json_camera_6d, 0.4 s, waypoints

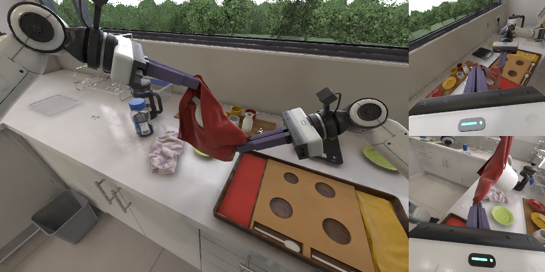R 101 28 432, -89 28 37, 12 -64 76, 2. L -28 -129 383, 84 12 53, 34 65 -68, 2. Base. Head -3 39. Camera 468, 0 -78 -63
{"right": {"position": [0.101, 0.028, 0.432], "rotation": [-0.447, -0.717, -0.536, 0.115, -0.640, 0.760], "gripper": 0.002}, "left": {"position": [-0.028, -0.129, 0.383], "rotation": [0.428, -0.748, -0.506, 0.337, 0.652, -0.679], "gripper": 0.002}, "base": [0.000, 0.000, 0.000], "head": [-0.053, 0.680]}

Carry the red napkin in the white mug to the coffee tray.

{"right": {"position": [0.184, -0.008, 0.432], "rotation": [-0.751, -0.515, -0.413, 0.012, -0.636, 0.771], "gripper": 0.000}, "left": {"position": [-0.029, -0.054, 0.423], "rotation": [0.747, -0.543, -0.383, 0.091, 0.654, -0.751], "gripper": 0.000}, "base": [0.000, 0.000, 0.000], "head": [-0.054, 0.680]}
